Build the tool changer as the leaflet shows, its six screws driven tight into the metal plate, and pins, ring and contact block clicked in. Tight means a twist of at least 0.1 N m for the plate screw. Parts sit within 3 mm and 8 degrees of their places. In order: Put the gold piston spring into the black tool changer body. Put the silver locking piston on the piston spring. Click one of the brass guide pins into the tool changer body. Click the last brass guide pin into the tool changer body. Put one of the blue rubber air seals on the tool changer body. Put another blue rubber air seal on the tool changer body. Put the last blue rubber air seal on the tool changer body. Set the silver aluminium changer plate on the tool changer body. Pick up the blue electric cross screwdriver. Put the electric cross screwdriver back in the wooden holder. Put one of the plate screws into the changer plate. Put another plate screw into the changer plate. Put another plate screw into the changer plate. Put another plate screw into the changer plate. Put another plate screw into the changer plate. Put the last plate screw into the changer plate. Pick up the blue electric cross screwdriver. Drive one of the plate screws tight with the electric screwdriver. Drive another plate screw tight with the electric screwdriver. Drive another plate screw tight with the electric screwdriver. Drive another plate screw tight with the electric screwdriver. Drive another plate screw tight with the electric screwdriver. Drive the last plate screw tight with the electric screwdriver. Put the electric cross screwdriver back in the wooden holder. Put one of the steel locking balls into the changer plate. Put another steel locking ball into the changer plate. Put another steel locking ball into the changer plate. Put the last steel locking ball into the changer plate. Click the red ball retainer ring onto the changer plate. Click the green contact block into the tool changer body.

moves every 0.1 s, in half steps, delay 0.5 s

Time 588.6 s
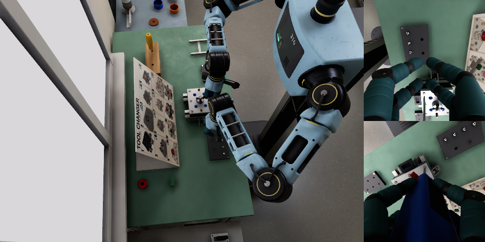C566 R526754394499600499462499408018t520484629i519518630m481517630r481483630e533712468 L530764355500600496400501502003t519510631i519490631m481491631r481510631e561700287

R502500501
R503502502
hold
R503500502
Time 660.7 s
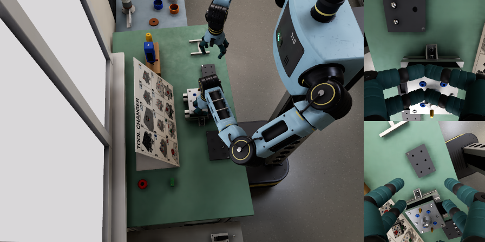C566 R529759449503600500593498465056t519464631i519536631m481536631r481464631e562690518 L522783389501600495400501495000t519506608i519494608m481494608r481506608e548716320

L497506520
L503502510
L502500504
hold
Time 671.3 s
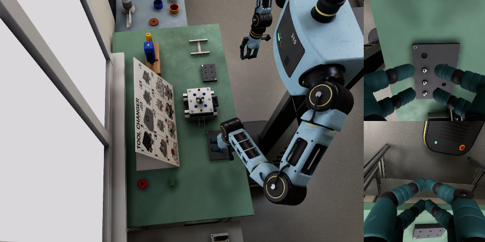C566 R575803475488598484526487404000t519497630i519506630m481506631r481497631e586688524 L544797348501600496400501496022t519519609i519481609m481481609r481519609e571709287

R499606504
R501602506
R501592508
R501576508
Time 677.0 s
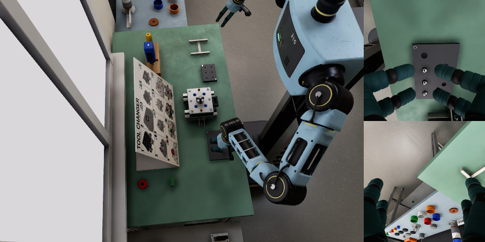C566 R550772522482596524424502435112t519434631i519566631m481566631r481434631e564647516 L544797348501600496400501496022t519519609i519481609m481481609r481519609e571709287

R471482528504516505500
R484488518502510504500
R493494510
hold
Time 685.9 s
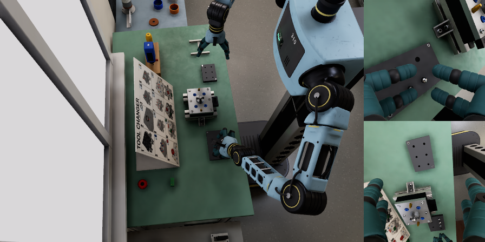C566 R530763450501599487599498486112t519434631i519566631m481566631r481434631e573694520 L535798355463572559545458579017t519517609i519483609m481483609r481517609e583704280

L508506503501522536500
L508504503499522534500
L508504503499520534500
L508504503499518532500e504512508
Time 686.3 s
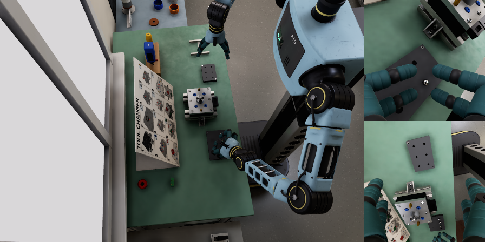C566 R530763450501599487599498486112t519434631i519566631m481566631r481434631e573694520 L535799356459563566564469570017t519517609i519483609m481483609r481517609e588707281

L509506502498516529500
L504504501499514524500
L504504501500512520500
L504502501500508517500e496506505
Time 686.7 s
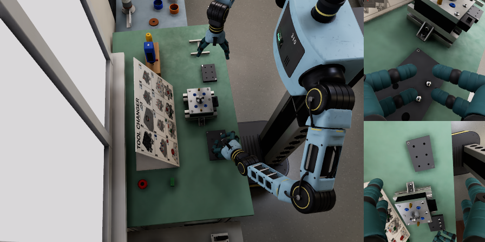C566 R530763450501599487599498486112t519434631i519566631m481566631r481434631e573694520 L536799357456554572578484560017t519517609i519483609m481483609r481517609e591711282

L504502501499506514500
L504502501500504510500
L502500501500504507500
hold
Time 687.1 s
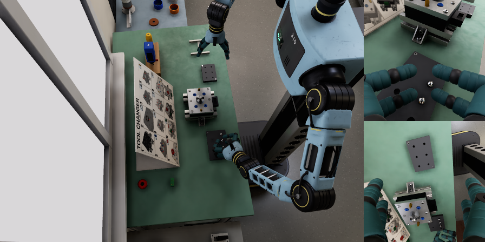C566 R530763450501599487599498486112t519434631i519566631m481566631r481434631e573694520 L536800357455547576585497553017t519517609i519483609m481483609r481517609e592712283

hold
hold
L502504497e492500501
L504508495
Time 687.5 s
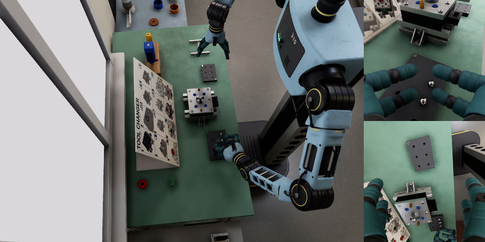C566 R530763450501599487599498486112t519434631i519566631m481566631r481434631e573694520 L537800357454544577587503550017t519517609i519483609m481483609r481517609e591713284

L504516495
L504520498e486510509
L502522497
L501520498
L503516500
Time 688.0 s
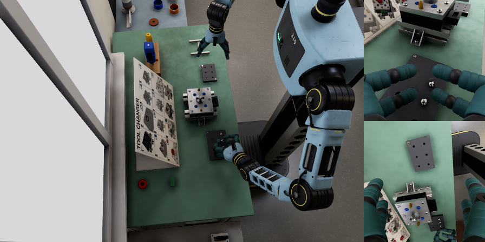C566 R530763450501599487599498486112t519434631i519566631m481566631r481434631e573694520 L537801357454544577587504549017t519517609i519483609m481483609r481517609e590713284

L503510500e488504506
hold
hold
hold
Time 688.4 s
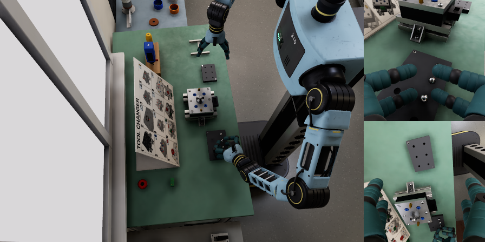C566 R530763450501599487599498486112t519434631i519566631m481566631r481434631e573694520 L537805356454544577587503549017t519517609i519483609m481483609r481517609e588715286

hold
L502500501502500501500
L502500501503500502500
L502500501505500504500e490504503
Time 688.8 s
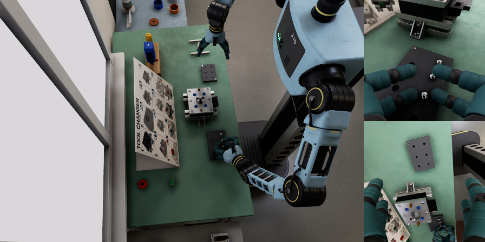C566 R530763450501599487599498486112t519434631i519566631m481566631r481434631e573694520 L537806356454544577587504549017t519517609i519483609m481483609r481517609e587715287

L501500498508500503500r500501500
L503502500509500504500m500499500
L503502500511500506500e490508510
L503502500508500506500
L501502498506500505500m500499501r500501501
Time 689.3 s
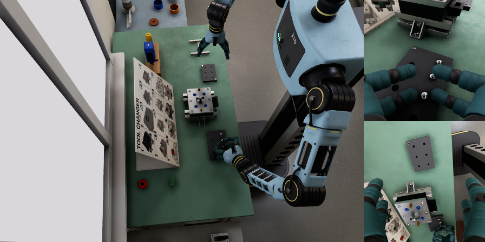C566 R530763450501599487599498486112t519434631i519566631m481566631r481434631e573694520 L537806356454543578587504549017t519517609i519483609m481483609r481517609e587716287

L500502500505500504500
hold
hold
Lm500499502
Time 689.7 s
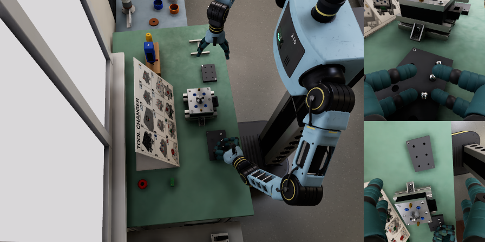C566 R530763450501599487599498486112t519434631i519566631m481566631r481434631e573694520 L537806356453537580587503550017t519517609i519483609m481483608r481517608e585717288

Lr500501502
hold
Lm500498502
L502504501
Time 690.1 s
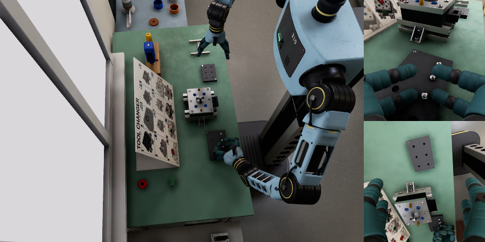C566 R530763450501599487599498486112t519434631i519566631m481566631r481434631e573694520 L537806356452534581587504550017t519517609i519483609m481484609r481517609e585717289

hold
R500500500
hold
Lt500495500i500505500m500504501r500496501
L502502501
L502500501i500505500m500505500r500495500
Lt500495501i500505500m500505500r500495500
Li500505500m500505500r500495500
Lt500495500i500505500m500505500r500495500
Lt500495500i500505500m500500499r500500499
Lt500499499i500501499m500502498r500498498
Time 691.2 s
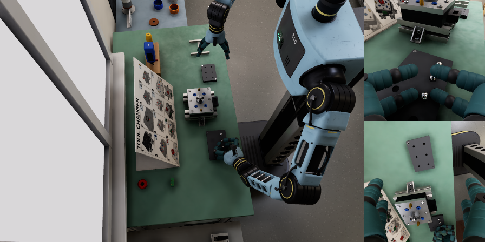C566 R530763450501599487599498486112t519434631i519566631m481566631r481434631e573694520 L537806356452535581587504550009t519513609i519487609m481486609r481515609e585717288

Li500501498m500503497r500497497
Lt500500498
hold
hold
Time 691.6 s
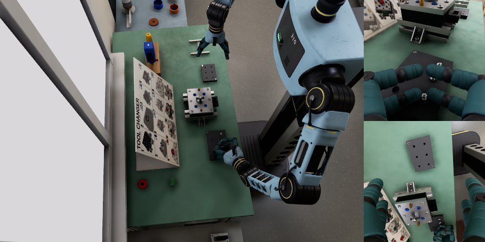C566 R530763450501599487599498486112t519434631i519566631m481566631r481434631e573694520 L537806356452534581587504550000t519508609i519492609m481489610r481511610e585717288

hold
L502496501m500503499r500497499
L502494501i500500501r500498499
Lt500500501i500500501m500502499
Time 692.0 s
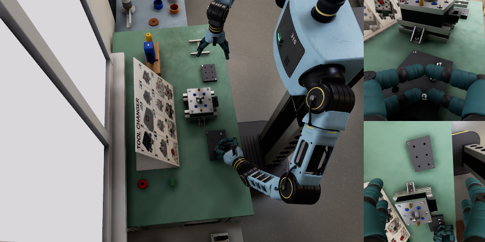C566 R530763450501599487599498486112t519434631i519566631m481566631r481434631e573694520 L537806356452534581587504550000t519507608i519493608m481489609r481511609e585717288

L501494498
hold
Lm500501500
Li500501499m500501500r500499500
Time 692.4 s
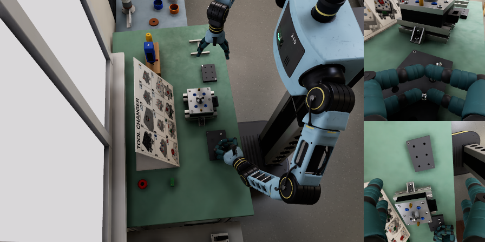C566 R530763450501599487599498486112t519434631i519566631m481566631r481434631e573694520 L537805356452534581587504550000t519507608i519493608m481490609r481510609e585717288

hold
Lm500501500
hold
hold
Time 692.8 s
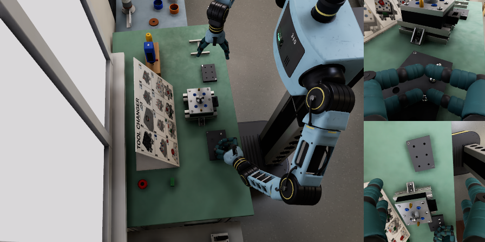C566 R530763450501599487599498486112t519434631i519566631m481566631r481434631e573694520 L537805356452535581587504550000t519507609i519492609m481491608r481510608e585716288

L502498501t500502500i500498500m500498500r500501500
L502496501498500499500t500506500i500494501m500495501r500505501
L502494501497500498500t500508500i500492501m500493501r500507501
L502492501494500495500t500507500i500493500m500494500
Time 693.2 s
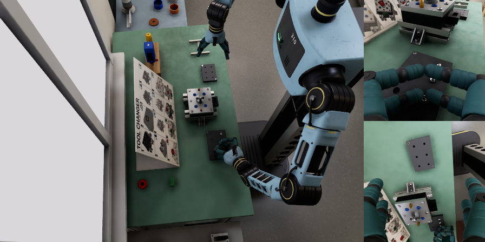C566 R530763450501599487599498486112t519434631i519566631m481566631r481434631e573694520 L537805356452534581587504550000t519507609i519493609m481492608r481509608e585716288

L502490501493498490500m500496500
L500488500494494485500
L498486499496488475500i500499500
L498486496501484466500
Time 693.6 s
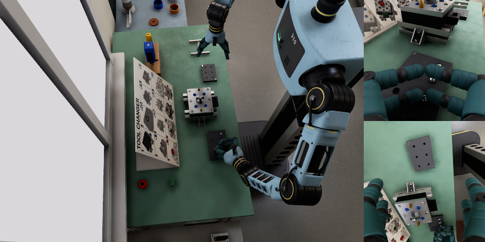C566 R530763450501599487599498486112t519434631i519566631m481566631r481434631e573694520 L537804356452535581587503550005t519511609i519490609m481489609r481511609e585716287

L497488498503480460500
L497490498502478457500
L495492496501476458500
L495492496501476458500
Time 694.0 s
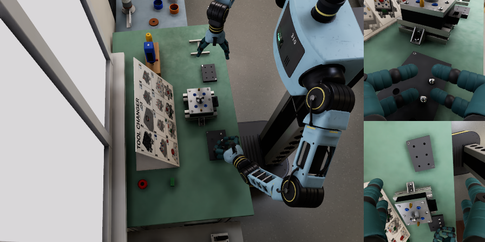C566 R530763450501599487599498486112t519434631i519566631m481566631r481434631e573694520 L537803357453541578586500552015t519516609i519484609m481484609r481516609e585713285

L497492498503474460500
L498492496502472461500
L496494495500472463500
L498496496500472463500
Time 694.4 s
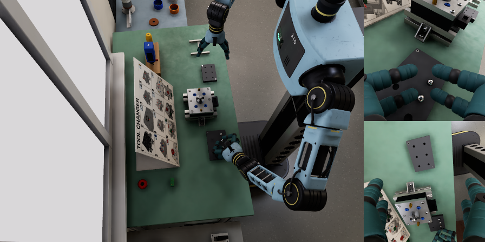C566 R530763450501599487599498486112t519434631i519566631m481566631r481434631e573694520 L536801356455552573576479561016t519516609i519484609m481484609r481516609e585709282

L497496498500470463500
L498498496500468463500
L499498494499468464500
L499500492498468466500
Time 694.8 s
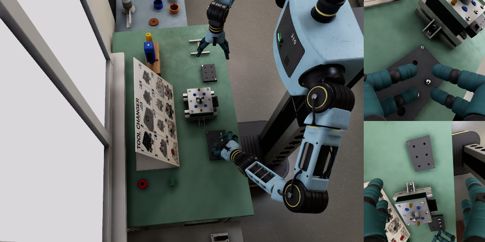C566 R530763450501599487599498486112t519434631i519566631m481566631r481434631e573694520 L535801355458562566558462572016t519516609i519484609m481484609r481516609e585707281

L499502492498466466500
L500504493497464468500
L501502496497464468500
L502502494496464469500
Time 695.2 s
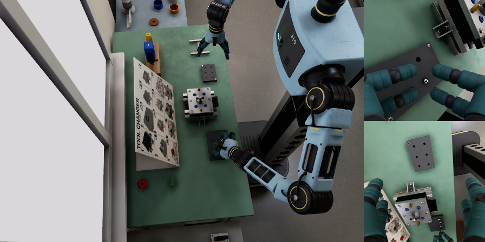C566 R530763450501599487599498486112t519434631i519566631m481566631r481434631e573694520 L535801354462571559534452581016t519516609i519484609m481484609r481516609e590708281

L502504494496464469500
L504504495494462471500
L502504494493462472500
L505504494493462472500
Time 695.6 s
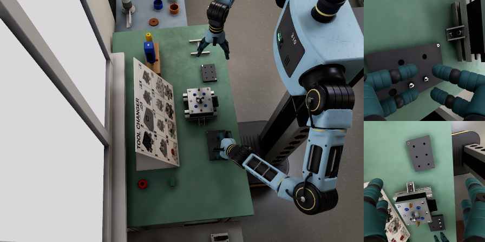C566 R530763450501599487599498486112t519434631i519566631m481566631r481434631e573694520 L535801352466579551507448585016t519516609i519484609m481484609r481516609e594711282

L506504492493460472500
L506504492492460474500
L506506492491460476500
L506506492490460477500
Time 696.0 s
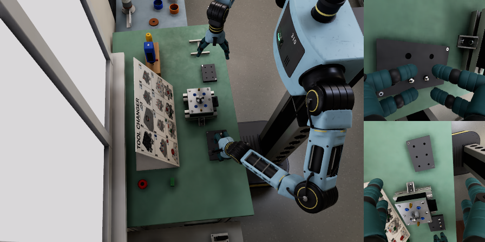C566 R530763450501599487599498486112t519434631i519566631m481566631r481434631e573694520 L536802351471586541478452585016t519516609i519484609m481484609r481516609e595714284

L506506492490458477500
L508506493491458478500
L506504495490458480500
L508504496489458482500
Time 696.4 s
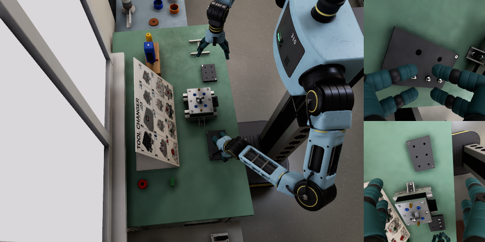C566 R530763450501599487599498486112t519434631i519566631m481566631r481434631e573694520 L537803350477592531451461578016t519516609i519484609m481484609r481516609e596717287

L508506496486456482500
L511506496486456482500
L510506497486456485500
L510506497486456485500
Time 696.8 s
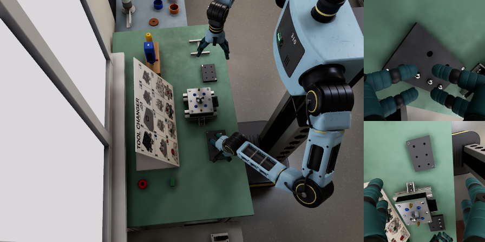C566 R530763450501599487599498486112t519434631i519566631m481566631r481434631e573694520 L539804348484596521428474565016t519516609i519484609m481484609r481516609e596721290

L508508499485456486500
L510510497485456486500
L510510497487458490500
L510510497490460493500
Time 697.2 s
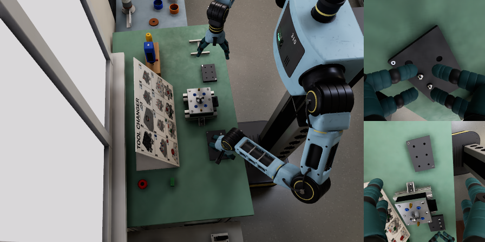C566 R530763450501599487599498486112t519434631i519566631m481566631r481434631e573694520 L540805348490599510411487545016t519516609i519484609m481484609r481516609e596725294

L508508499494464495500
L508508499497470498500
L504508501500480500500
L503508500
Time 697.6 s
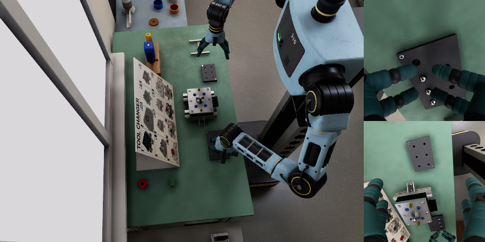C566 R530763450501599487599498486112t519434631i519566631m481566631r481434631e573694520 L542806348497600500402497520016t519516609i519484609m481484609r481516609e596729299

L501506498
L503506500
hold
L503502500
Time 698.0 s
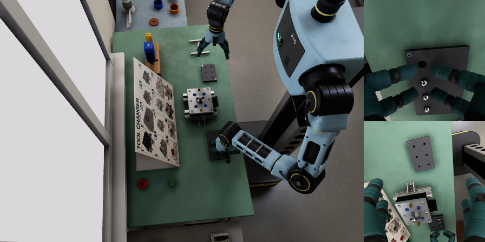C566 R530763450501599487599498486112t519434631i519566631m481566631r481434631e573694520 L543807348501600497400501499016t519516609i519484609m481484609r481516609e597730302

hold
hold
L501502498
L501506498
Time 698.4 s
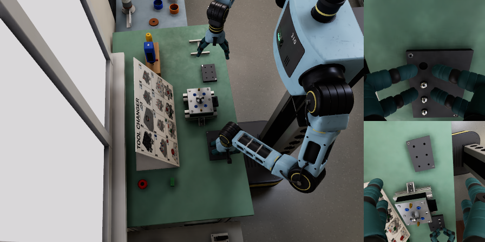C566 R530763450501599487599498486112t519434631i519566631m481566631r481434631e573694520 L543809348500600497400500497016t519516609i519484609m481484609r481516609e597731302

L503510500
L504512501
L504510501
L503508500
hold
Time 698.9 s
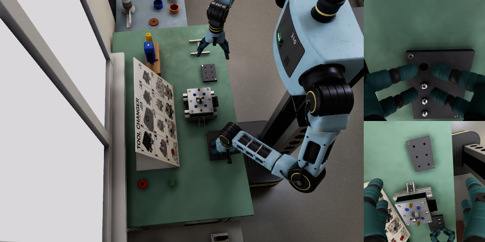C566 R530763450501599487599498486112t519434631i519566631m481566631r481434631e573694520 L543809348500600497400500497016t519516609i519484609m481484609r481516609e597731302

hold
hold
hold
hold
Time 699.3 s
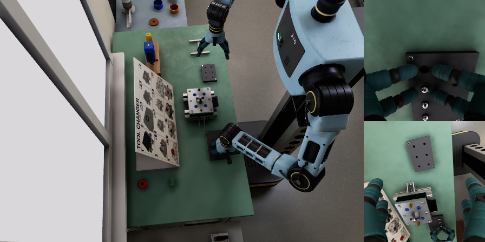C566 R530763450501599487599498486112t519434631i519566631m481566631r481434631e573694520 L544811348500600497400500497016t519516609i519484609m481484609r481516609e597731303

Lt500499499i500501499m500502499r500498499
L500502500
Lm500501499
Li500501500
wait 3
Lm500501500
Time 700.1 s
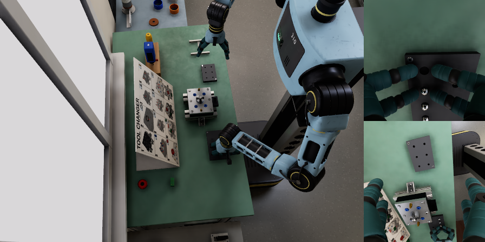C566 R530763450501599487599498486112t519434631i519566631m481566631r481434631e573694520 L543812348500600497400500497014t519515608i519485608m481486609r481515609e597731303

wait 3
Lt500496501i500504501m500504501r500495501
hold
Lt500496501i500504501m500504501
Lt500495500i500505500m500505500r500497500
Lt500495500i500505500m500499500r500500499
Lt500495500i500505500
Lt500499500i500501500m500501499r500499499
Lt500499498i500503497m500506497r500495497
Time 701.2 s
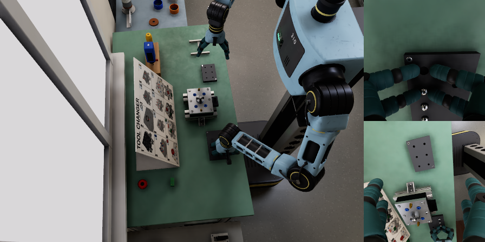C566 R530763450501599487599498486112t519434631i519566631m481566631r481434631e573694520 L543812348500600497400500497007t519512609i519488609m481489609r481511609e597731303

hold
Lt500498498i500503497m500506497r500494497
Lr500495498
Li500503498m500505497
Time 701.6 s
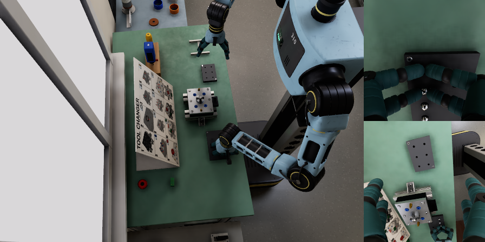C566 R530763450501599487599498486112t519434631i519566631m481566631r481434631e573694520 L543812348500600497400500497000t519507609i519493609m481489609r481511609e597731303

Lt500498499m500506497r500494497
Li500504497m500506496
Lt500497498i500505497m500507496r500493496
Lr500493495
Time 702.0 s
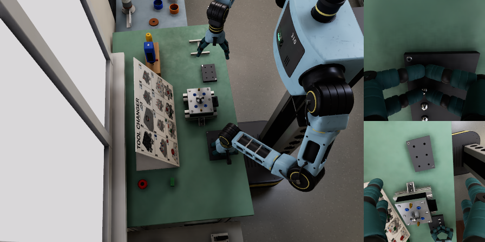C566 R530763450501599487599498486112t519434631i519566631m481566631r481434631e573694520 L543812348500600497400500497000t519507608i519494608m481491609r481509609e597731303

Lt500497498i500505497m500508495r500492495
Lt500496498i500506496
hold
Lm500508495
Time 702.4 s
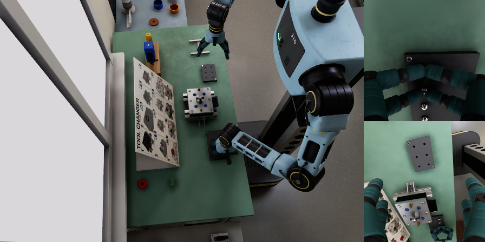C566 R530763450501599487599498486112t519434631i519566631m481566631r481434631e573694520 L543812348500600497400500497000t519506608i519494607m481491609r481509609e597731303

hold
Lt500498498i500504497m500506496r500494496
Lt500499500i500502499m500504498r500496498
hold
Lt500498499i500503498m500505497r500495497
Lt500498498
Li500504496m500506496r500494496
Lt500497498i500505497m500507496r500493496
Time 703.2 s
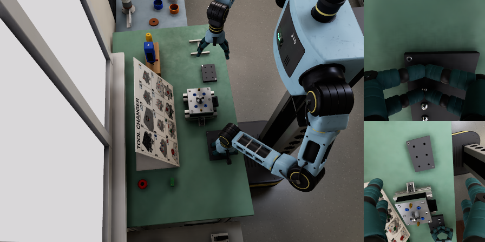C566 R530763450501599487599498486112t519434631i519566631m481566631r481434631e573694520 L543812348500600497400500497000t519506608i519495608m481492608r481509609e597731303

Lt500497497i500505496m500507495r500493495
Lt500496497i500506496m500508495r500492495
Li500506495m500508494r500492494
Lt500496497i500507495m500509494r500491494
L503500500m500510493r500490493
L503498500t500495497i500508494
L503496500t500495496m500511492r500489492
Li500508493
Lm500511491r500489491
Lt500495496
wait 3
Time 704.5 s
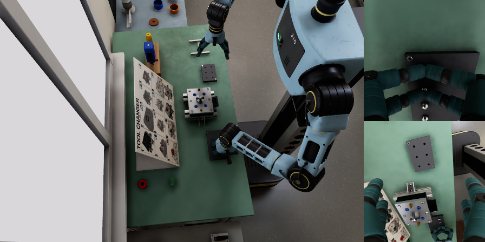C566 R529763450501599487599498486112t519434631i519566631m481566631r481434631e573694520 L544811348500600497400500497000t519506607i519495607m481492609r481508609e597731303

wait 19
L501498498
L501494498
L501486498
L503480500
L502476501
L500476500
L500480500
L501486498
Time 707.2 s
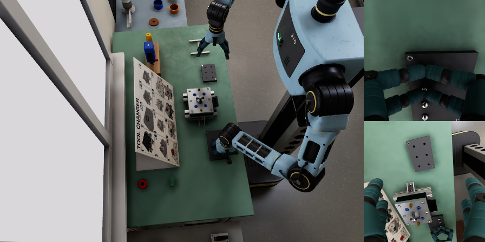C566 R530763450501599487599498486112t519434631i519566631m481566631r481434631e573694520 L543810348500600497400500497000t519506607i519495607m481492609r481508609e597731303

L501490498
hold
hold
hold
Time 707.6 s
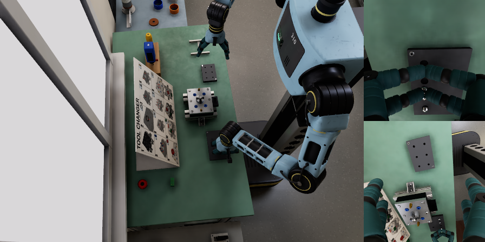C566 R530763450501599487599498486112t519434631i519566631m481566631r481434631e573694520 L543806348500600497400500497000t519506607i519495607m481492609r481508609e598730301

L500492500
L500484503
L498468506
L496454512
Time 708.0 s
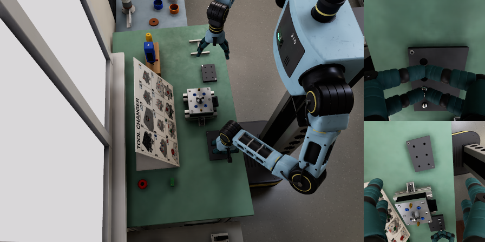C566 R530763450501599487599498486112t519434631i519566631m481566631r481434631e573694520 L543805348500600497400500497000t519506607i519495607m481492609r481508609e598730301

L494442515
L492438521t500494496i500509493m500509493r500491493
L485436526m500508494r500491494
L480438533e465506514
L476444542498498499500e446502512
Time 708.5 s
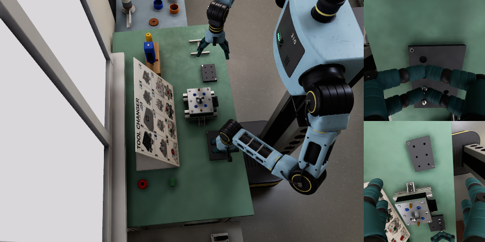C566 R530763450501599487599498486112t519434631i519566631m481566631r481434631e573694520 L543802349500600497400500497000t519506607i519495607m481492609r481508609e597729300

L472452547m500509494e430496510
L469462552e422494514
L466470555e420492517
L465482556e425494526
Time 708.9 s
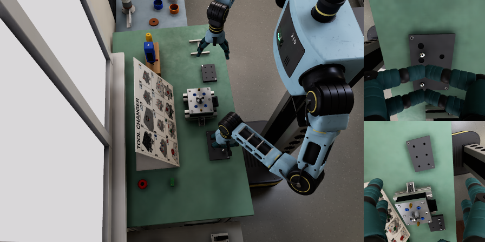C566 R530763450501599487599498486112t519434631i519566631m481566631r481434631e573694520 L540789354500600497400500497000t519506607i519495607m481495607r481505607e594730301

L464490561e428494533
L466496562e433494540
L466496562
L468498563
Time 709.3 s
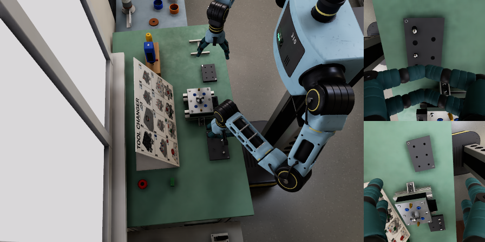C566 R529763450501599487599498486112t519434631i519566631m481566631r481434631e573694520 L536783361501600496400500496000t519506607i519495607m481495607r481505607e581729304

L471498566e448494553
L471502566502498501500
L472506564
L474510561
